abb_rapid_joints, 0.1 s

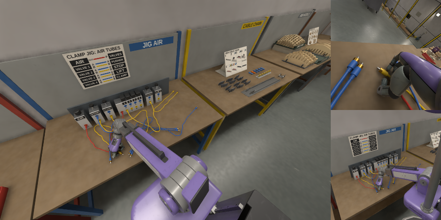R joints -4 72 73 35 -92 -115, 501 131 -4, -8 1 -100, -41 91 4, 11, tips 17 26 103, 17 69 105, 6 36 87, -9 32 78, -18 32 70. Torso joints 708. Base. Camera 16 119 838, 51 -45 -73, -66 -75 0
MoveAbsJ [-3.6,72.4,72.7,35.0,-91.5,-114.7], vmax, fine, tool0;
g_MoveTo 11.2;
Set_thumb [17.3,26.3,103.5];
Set_index [17.3,68.8,105.3];
Set_middle [6.3,36.3,86.6];
Set_ring [-8.5,31.6,78.5];
Set_little [-18.1,32.4,70.2];
Set_torso [708.2];
Set_base [0.0,0.0,0.0];

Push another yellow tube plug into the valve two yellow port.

MoveAbsJ [-3.6,72.2,72.3,34.9,-91.5,-114.8], vmax, fine, tool0;
g_MoveTo 9.4;
Set_thumb [17.3,28.3,104.5];
Set_index [17.3,65.8,105.3];
Set_middle [6.2,36.2,86.6];
Set_ring [-8.5,31.5,78.1];
Set_little [-18.0,32.6,70.7];
